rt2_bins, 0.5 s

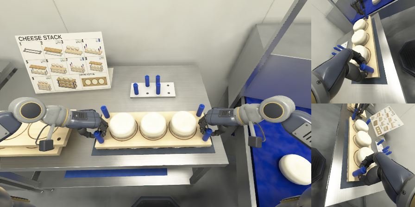R 382 -207 112, 0 3 -100, 44 90 3, 17, tips 15 32 124, 24 64 125, 6 63 125, -10 42 56, -22 42 51. L 372 223 112, 2 -1 -100, -37 93 -1, 17, tips 14 -31 124, 23 -63 125, 6 -62 125, -10 -43 56, -22 -42 51. Base. Head 0 52. Camera 108 0 637, 62 0 -78, 0 -100 0

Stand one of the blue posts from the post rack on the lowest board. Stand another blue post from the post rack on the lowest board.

0 128 128 124 128 128 128 249 128 128 128 128 128 128 128 128 128 128 128 128 128 128 128 128 128 124 128 128 128 250 128 128 128 128 128 128 128 128 128 128 128 128 128 128 128 128 128 128 128 128
